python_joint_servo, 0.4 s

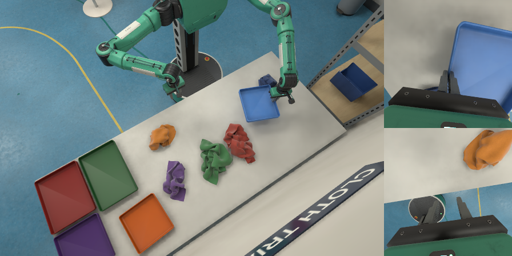R joints 91 78 -85 116 92 -95 38, 482 -425 970, 0 0 -100, 0 -100 0, 44. L joints 97 4 -122 41 119 -75 9, 789 88 884, 0 1 -100, -38 -92 0, 4. Torso joints 584. Base. Camera 1048 -646 2015, -31 17 -94, 53 85 -1
right.servo_j([1.582, 1.355, -1.480, 2.023, 1.614, -1.656, 0.669])
right.gripper.move(0.044)
left.servo_j([1.688, 0.072, -2.131, 0.722, 2.072, -1.312, 0.158])
left.gripper.move(0.004)
torso.move(0.584)
base.move(0.000, 0.000, 0.000)

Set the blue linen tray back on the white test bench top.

right.servo_j([1.580, 1.347, -1.482, 2.015, 1.613, -1.657, 0.668])
left.servo_j([1.681, 0.069, -2.125, 0.702, 2.079, -1.318, 0.141])
left.gripper.move(0.000)
base.move(0.007, 0.002, 0.000)
